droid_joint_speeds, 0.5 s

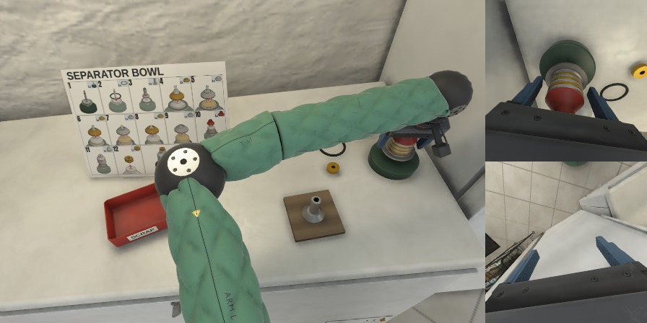R joints 95 51 -66 109 -77 115 -118, 692 -263 238, 0 0 -100, 0 100 0, 110. L joints 102 36 -95 98 85 -85 70, 853 116 75, 25 4 -97, -14 99 0, 86. Torso joints 505. Camera 285 348 662, 59 21 -78, 24 -97 -8

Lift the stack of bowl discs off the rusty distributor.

[0.00, 0.00, 0.00, 0.00, 0.00, 0.00, 0.00, 0.00, 0.00, 0.00, 0.00, 0.00, 0.00, 0.00, 0.01, 0.58, 0.000]
